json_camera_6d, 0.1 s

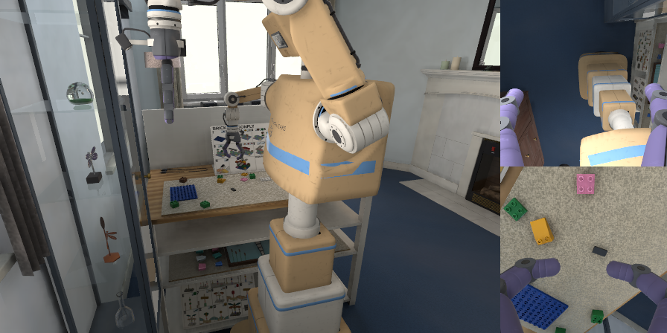R -86 -39 1474, 1 94 35, 79 21 -58, 44, tips 0 -31 130, 0 30 130. L -163 -116 577, -4 94 34, -24 -34 91, 126, tips 0 75 146, 0 -74 147. Base. Camera 641, -1 -94 -35
{"right": {"position": [-0.086, -0.039, 1.474], "rotation": [0.616, -0.278, 0.737, 0.787, 0.206, -0.581], "gripper": 0.044, "thumb": [0.000, -0.031, 0.130], "index": [0.000, 0.030, 0.130]}, "left": {"position": [-0.163, -0.116, 0.577], "rotation": [-0.971, 0.048, -0.235, -0.237, -0.342, 0.909], "gripper": 0.126, "thumb": [0.000, 0.075, 0.146], "index": [0.000, -0.074, 0.147]}, "base": [0.000, 0.000, 0.000]}

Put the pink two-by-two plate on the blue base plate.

{"right": {"position": [-0.064, -0.048, 1.502], "rotation": [0.588, -0.289, 0.755, 0.809, 0.206, -0.551], "gripper": 0.044, "thumb": [0.000, -0.031, 0.130], "index": [0.000, 0.030, 0.130]}, "left": {"position": [-0.164, -0.115, 0.577], "rotation": [-0.971, 0.049, -0.235, -0.237, -0.342, 0.909], "gripper": 0.126, "thumb": [0.000, 0.075, 0.146], "index": [0.000, -0.074, 0.147]}, "base": [0.000, 0.000, 0.000]}
